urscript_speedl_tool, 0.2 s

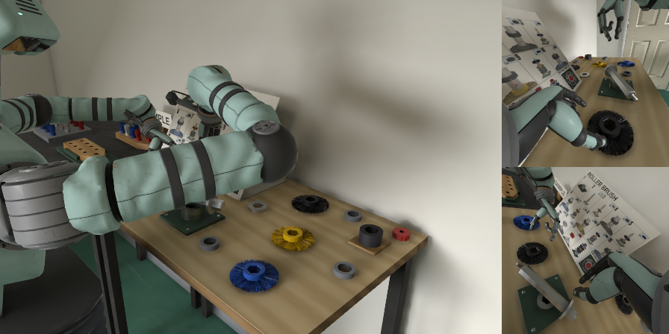R -110 360 925, -26 96 -6, 30 14 94, 3, tips 12 28 104, 13 51 106, 6 37 63. L -254 466 1099, -8 77 -64, -99 0 12, 41, tips 13 -3 104, 13 -76 105, 5 -37 62. Base. Camera 537, 0 39 92, 100 0 0

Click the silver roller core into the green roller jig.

speedl(in_tool([0.053, 0.016, 0.078, 0.21, -0.64, 0.04]), a=5) # right
rq_move(225) # right
set_thumb([0.000, -0.008, 0.000]) # right
set_index([-0.001, 0.006, 0.000]) # right
set_middle([0.000, 0.000, 0.000]) # right
speedl(in_tool([-0.001, 0.001, 0.000, 0.00, 0.00, 0.00]), a=5) # left
rq_move(125) # left
set_thumb([0.000, 0.000, 0.000]) # left
set_index([0.000, 0.000, 0.000]) # left
set_middle([0.000, 0.000, 0.000]) # left
set_base([0.000, 0.000, 0.00])
